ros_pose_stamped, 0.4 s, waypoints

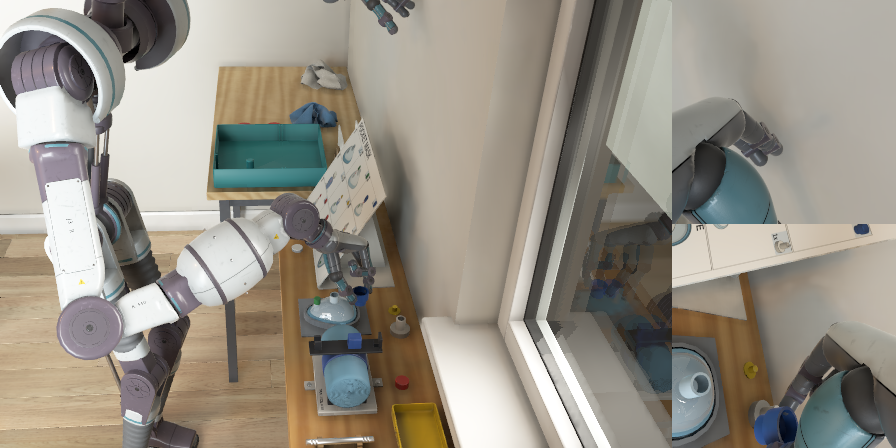R 617 -144 118, 40 -26 -88, 56 83 0, 16, tips 21 33 153, 23 84 154, 9 56 79. L 624 168 637, 82 -6 -57, -11 -99 -4, 119, tips 21 13 152, 30 -130 154, 6 -130 154. Camera 773 -1442 1131, -14 83 -54, 98 19 4
right_pose: {position: {x: 0.6170, y: -0.1440, z: 0.1184}, orientation: {x: 0.284, y: 0.927, z: -0.070, w: 0.235}}
right_gripper: {position: 0.0164}
right_thumb: {thumb_x: 0.0210, thumb_y: 0.0329, thumb_z: 0.1526}
right_index: {index_x: 0.0228, index_y: 0.0836, index_z: 0.1539}
right_middle: {middle_x: 0.0089, middle_y: 0.0557, middle_z: 0.0791}
left_pose: {position: {x: 0.6240, y: 0.1681, z: 0.6369}, orientation: {x: 0.884, y: -0.058, z: 0.464, w: 0.006}}
left_gripper: {position: 0.1190}
left_thumb: {thumb_x: 0.0214, thumb_y: 0.0135, thumb_z: 0.1519}
left_index: {index_x: 0.0299, index_y: -0.1296, index_z: 0.1536}
left_middle: {middle_x: 0.0058, middle_y: -0.1301, middle_z: 0.1545}

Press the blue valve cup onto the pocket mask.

right_pose: {position: {x: 0.5591, y: -0.1060, z: 0.1164}, orientation: {x: 0.284, y: 0.928, z: -0.071, w: 0.232}}
right_gripper: {position: 0.0008}
right_thumb: {thumb_x: 0.0235, thumb_y: 0.0557, thumb_z: 0.1462}
right_index: {index_x: 0.0261, index_y: 0.0608, index_z: 0.1470}
right_middle: {middle_x: 0.0089, middle_y: 0.0554, middle_z: 0.0793}
left_pose: {position: {x: 0.6238, y: 0.1681, z: 0.6370}, orientation: {x: 0.884, y: -0.058, z: 0.464, w: 0.006}}
